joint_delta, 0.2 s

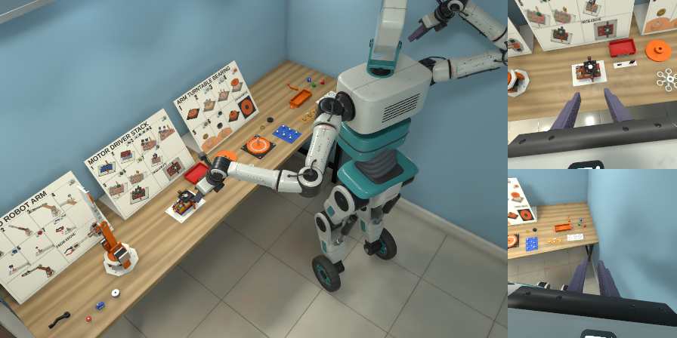R joints 66 130 5 133 -37 92 34, 213 -319 481, 58 0 -82, 1 -100 0, 25. L joints 103 137 -95 92 -88 68 -26, 153 740 163, 44 18 -88, 37 -93 -1, 58. Torso joints 378. Base. Camera -888 1035 1403, 62 -31 -72, -49 -87 -4

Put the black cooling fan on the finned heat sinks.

R500500500500500500500500 L493517509508510509490500 B500500500
